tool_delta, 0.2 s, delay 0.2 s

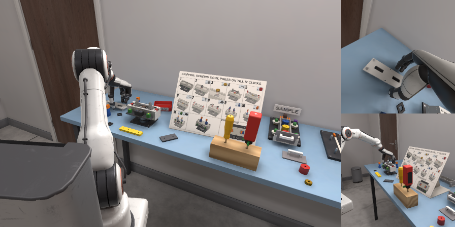R -301 540 1172, 0 100 2, 44 -2 90, 75, tips 22 18 177, 34 114 178, 9 114 178, -14 57 94, -31 55 85. Base. Camera 1391, 1 46 89, 100 -2 0

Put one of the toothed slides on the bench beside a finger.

R501501457500500500499t500501500i500500500m500500500r500500500l500500500 B500500500
